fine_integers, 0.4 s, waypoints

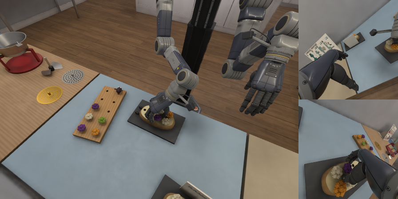R 571 12 65, 0 0 -100, 70 -71 0, 46, tips 14 16 124, 24 77 126, 6 77 125, -10 40 61, -22 40 54. L 470 296 269, 0 0 -100, -100 0 0, 96, tips 15 12 123, 21 -106 124, 4 -106 125, -13 -107 122, -28 -104 102. Base. Camera 926 132 663, -57 -27 -78, -45 89 2
57103,1181,6518,-29072,-11886,-3,4601,1435,1607,12436,2367,7744,12559,566,7672,12531,-960,4005,6073,-2184,4002,5450,47016,29605,26910,22200,-22200,-11,9600,1504,1199,12308,2111,-10567,12423,401,-10621,12530,-1256,-10690,12154,-2816,-10437,10222,0,0,0

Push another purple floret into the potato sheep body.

57194,1002,7918,-29065,-11881,-12,4645,1445,1554,12436,2362,7793,12554,666,7763,12531,-960,4010,6359,-2090,3912,5908,47068,29565,26838,22209,-22209,-11,9600,1501,1199,12308,2112,-10567,12423,401,-10621,12529,-1257,-10690,12154,-2817,-10437,10222,40,0,-1
